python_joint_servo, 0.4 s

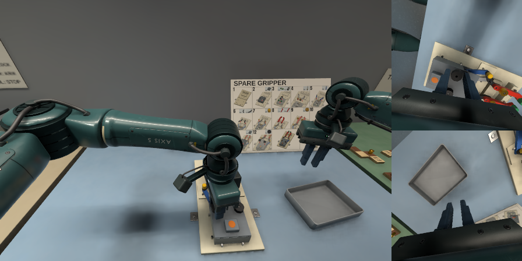R joints 87 68 -77 102 -89 100 -127, 443 -359 111, 0 0 -100, 32 95 0, 19. L joints 95 4 -94 101 -85 84 -165, 346 -70 64, -1 -1 -100, 99 16 -1, 31. Torso joints 294. Base. Camera 118 -5 442, 84 -5 -54, -6 -100 0
right.servo_j([1.520, 1.182, -1.349, 1.776, -1.554, 1.741, -2.218])
right.gripper.move(0.019)
left.servo_j([1.665, 0.076, -1.648, 1.759, -1.487, 1.471, -2.878])
left.gripper.move(0.031)
torso.move(0.294)
base.move(0.000, 0.000, 0.000)

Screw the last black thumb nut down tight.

left.servo_j([1.667, 0.079, -1.651, 1.758, -1.479, 1.463, -2.571])
